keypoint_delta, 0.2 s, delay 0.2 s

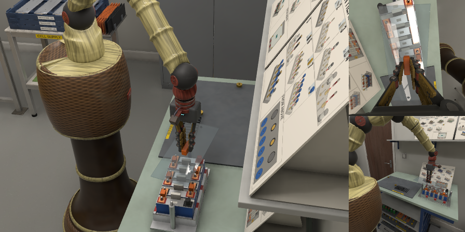R -1 955 1120, 0 100 2, -92 -1 40, 17. Base. Camera 1136, -3 59 80, 100 4 0

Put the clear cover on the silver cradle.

R480502427484500507514500487
